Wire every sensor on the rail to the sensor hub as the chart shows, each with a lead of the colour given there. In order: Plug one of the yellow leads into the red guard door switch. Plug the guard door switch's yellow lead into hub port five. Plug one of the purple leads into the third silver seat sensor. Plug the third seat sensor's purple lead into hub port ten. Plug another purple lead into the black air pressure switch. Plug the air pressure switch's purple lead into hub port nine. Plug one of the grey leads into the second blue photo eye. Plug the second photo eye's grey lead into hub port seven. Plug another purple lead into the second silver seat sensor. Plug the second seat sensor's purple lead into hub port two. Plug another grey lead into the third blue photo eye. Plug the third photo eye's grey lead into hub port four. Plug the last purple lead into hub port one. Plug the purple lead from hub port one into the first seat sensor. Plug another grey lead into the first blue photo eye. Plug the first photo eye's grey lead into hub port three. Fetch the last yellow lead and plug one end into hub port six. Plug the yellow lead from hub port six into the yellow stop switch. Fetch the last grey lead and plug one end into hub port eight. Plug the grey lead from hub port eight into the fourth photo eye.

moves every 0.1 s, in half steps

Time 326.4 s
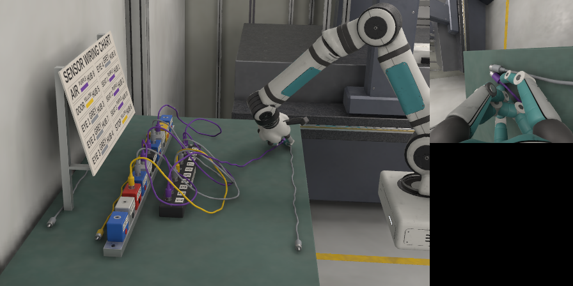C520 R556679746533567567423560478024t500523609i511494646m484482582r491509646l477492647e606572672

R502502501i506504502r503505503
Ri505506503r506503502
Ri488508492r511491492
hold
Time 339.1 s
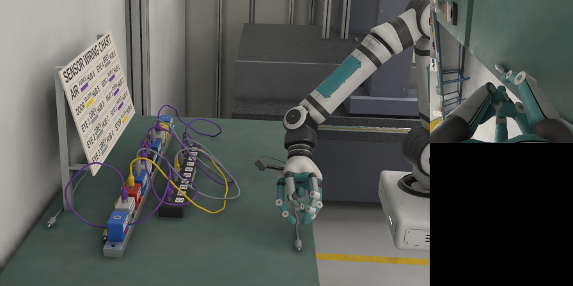C520 R551670592494567426563560549025t500523609i513496647m484482582r492511646l476493647e631563652

hold
hold
R499506488498498500500
R497516472498496500500
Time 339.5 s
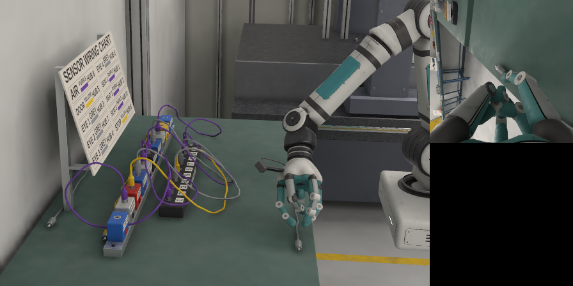C520 R551671590494566425562561549025t500523610i513496647m484482581r492511646l476493647e630563652

R499528469500498500500
R499534480
R500532492
R502524500
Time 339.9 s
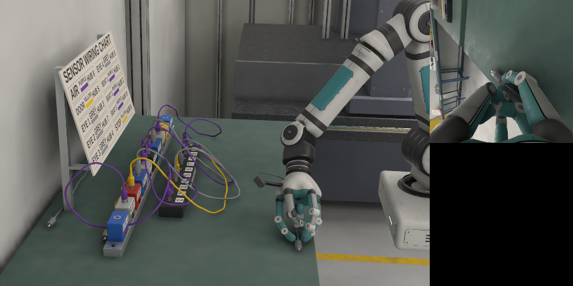C520 R550678585495567425562560550025t500523609i513496647m484482582r492511646l476493647e623564650

R502512501
hold
Ri504503501r502504502
Ri506504501r502506502
Ri492508496r508496498
Ri488508492r511491492
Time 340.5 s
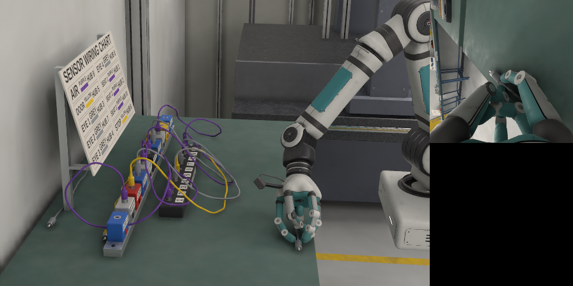C520 R550679585495566425562561550023t500523610i511496645m484482581r492509646l476493647e622565649

Ri489506493
Ri494504495r508495494
Ri495505496r509496495
Rr509497495
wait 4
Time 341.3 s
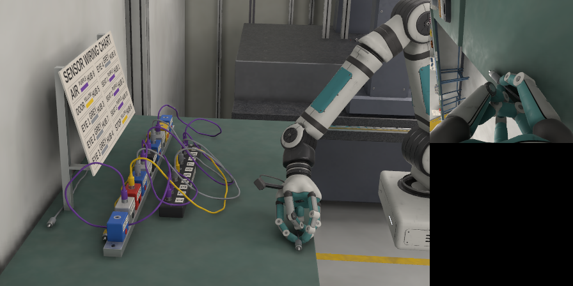C520 R550679585495566425562561550021t500523610i508497644m484482581r494507644l476493647e622565649

R499470502
R492438502501502498500
R475410500500508498500
R454398497498512499500
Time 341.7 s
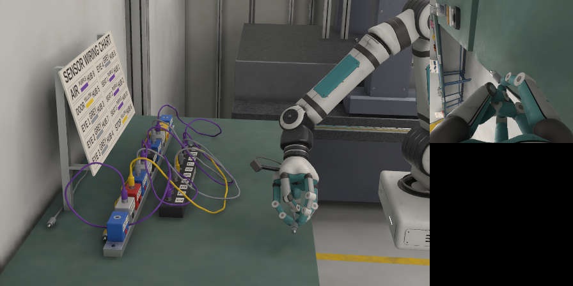C520 R547668585493567426564560548022t500523609i509498644m484482582r495508645l476493647e629563651

R425404495499518494500
R402420495497522488500
R390432496496524484500
R386440496497524486500
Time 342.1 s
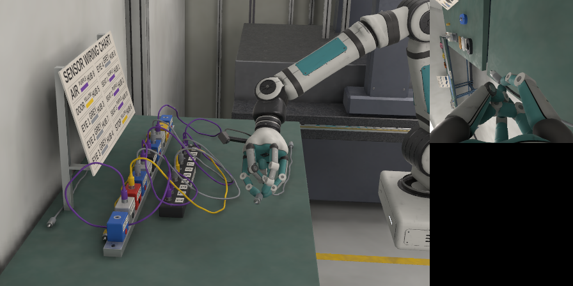C520 R524648584487566426577554535022t500523610i509498644m484482581r495508645l476493647e625564650

R386442495496522491500
R385442493497520495500
R387442492500516500500
R388442494504512509500
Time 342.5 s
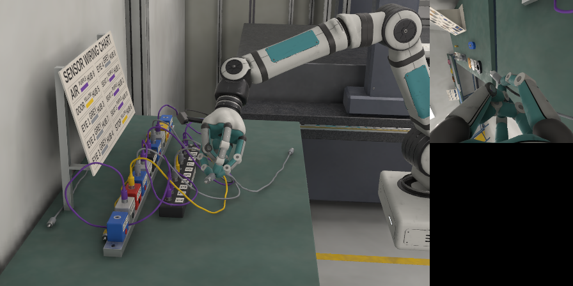C520 R498636582479567429582551524022t500523609i509498644m484482582r495508645l476493647e610569648

R386448495509504520500
R389454494515496527500
R412468494521486536500
R439478496526476541500
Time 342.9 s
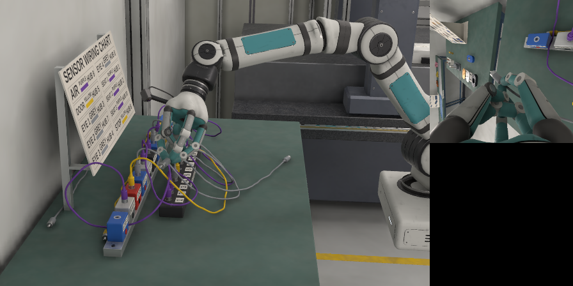C520 R476628581469570436568564537022t500523610i509498644m484482582r495508645l476493647e596577644

R458484498529472542500
R465490500531470542500
R469492499532470540500
R473494498532468538500
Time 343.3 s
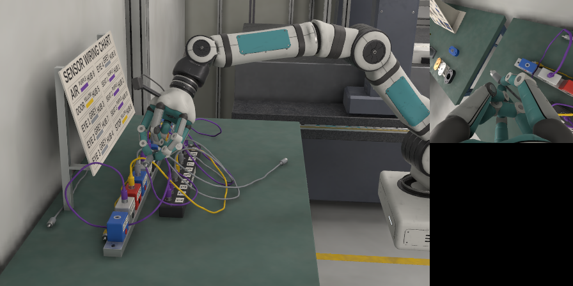C520 R468627581462574444540568562022t500523609i509499644m484482582r495508645l476493647e591580641

R475494500532468538500
R476496502534468537500
R476496502535468535500
R476498502535466533500
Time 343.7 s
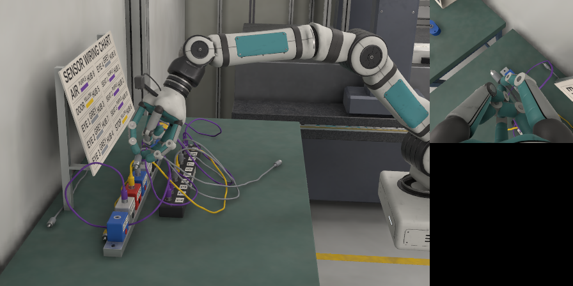C520 R461626581454576454499552585022t500523610i509499644m484482582r495508645l476493647e589583639

R478500501535466533500
R478498501537468532500
R478500501536468530500
R476502502538466528500
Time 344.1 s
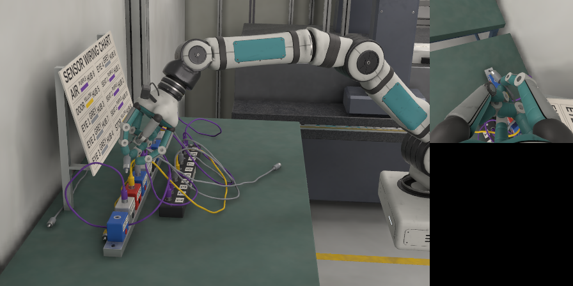C520 R455627581447576462467523592022t500523610i509499644m484482582r495508645l476493647e586585636

R476504502538466528500
R476508502540468528500
R476510504540468528500
R476514504541466525500
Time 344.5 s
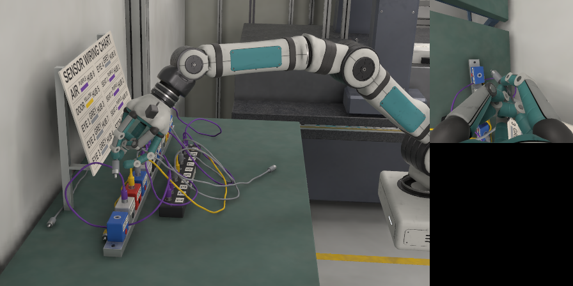C520 R449629581441575470443487581022t500523610i510499644m484482582r495508645l476493647e583589634

R478520503542466523500
R484528502542466521500
R492538502541466517500
R499546502541468515500
